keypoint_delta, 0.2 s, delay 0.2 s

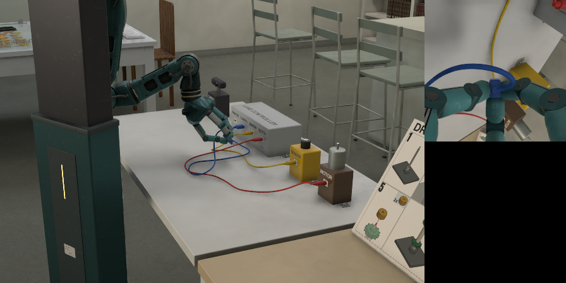R 42 592 1705, 70 70 -11, 70 -71 -2, 4, tips 0 -13 151, 10 6 152, -5 3 148. Base. Camera 1538, 0 34 94, 100 0 0

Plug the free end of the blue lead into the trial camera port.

R481499582498499572504492571t501521487i476481480m510492493 B500500500
